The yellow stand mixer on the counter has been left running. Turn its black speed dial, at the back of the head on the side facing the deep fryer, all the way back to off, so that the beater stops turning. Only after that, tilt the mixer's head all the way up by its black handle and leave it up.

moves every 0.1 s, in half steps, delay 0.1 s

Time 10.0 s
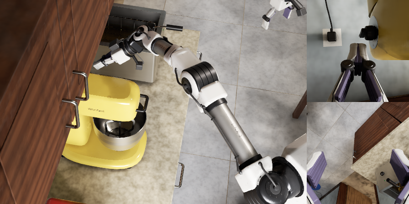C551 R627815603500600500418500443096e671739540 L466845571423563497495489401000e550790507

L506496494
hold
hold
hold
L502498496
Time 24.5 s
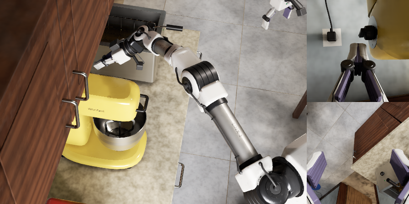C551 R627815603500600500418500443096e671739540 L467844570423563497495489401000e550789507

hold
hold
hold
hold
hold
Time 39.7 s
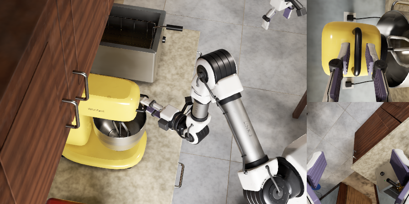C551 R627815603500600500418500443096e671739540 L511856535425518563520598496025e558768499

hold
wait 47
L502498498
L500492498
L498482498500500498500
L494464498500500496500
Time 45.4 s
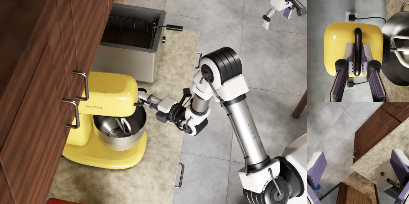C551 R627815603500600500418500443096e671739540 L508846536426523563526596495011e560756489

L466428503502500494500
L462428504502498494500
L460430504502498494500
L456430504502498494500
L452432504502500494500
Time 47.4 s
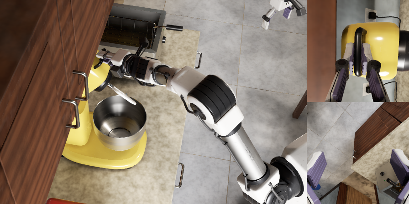C551 R627815603500600500418500443096e671739540 L474804542433542562547588491010e548742450

hold
hold
hold
L502498496500500500515
L502498496500500500509
hold
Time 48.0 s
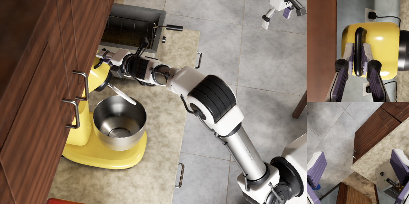C551 R627815603500600500418500443096e671739540 L474803542433542562547588491018e548742450

hold
L506498498502500502500
L512490489502498502500
L523482477502498502500
L539480468502500502505
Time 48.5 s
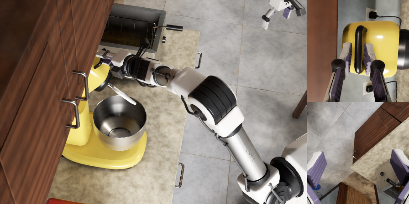C551 R627815603500600500418500443096e671739541 L475803541433541562546588492019e548741449

L554486464502500502515
L567500467500500506500
L571514475500500508526
L567520481500500508500
L559516483500500506529
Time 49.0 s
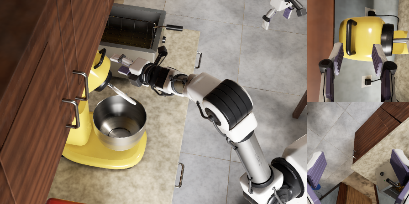C551 R627815603500600500418500443096e671739541 L489802533431537563542590493056e556736442

L549514486500500506500
L537510486500500504510
L526506489500500502500
L516502493
hold
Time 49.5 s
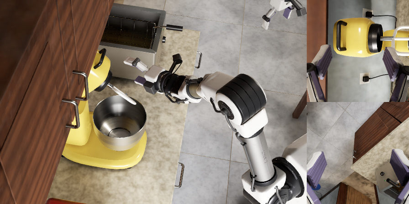C551 R627815603500600500418500443096e671739541 L499805530430534563539592494080e563733444

hold
hold
R502498498
hold
hold
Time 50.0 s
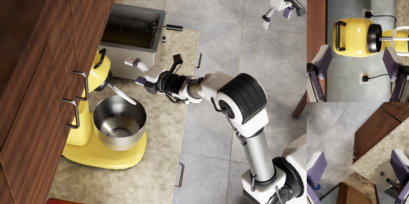C551 R627815603500600500418500443096e671739541 L499806530430534563539592493080e564733444

L504498498
L504498498
hold
hold
hold
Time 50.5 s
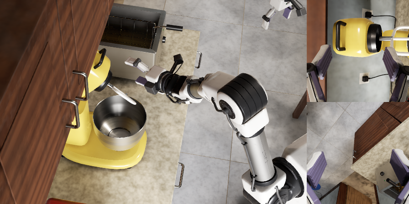C551 R627815603500600500418500443096e671739541 L499805530430534563539592493080e564733444

done
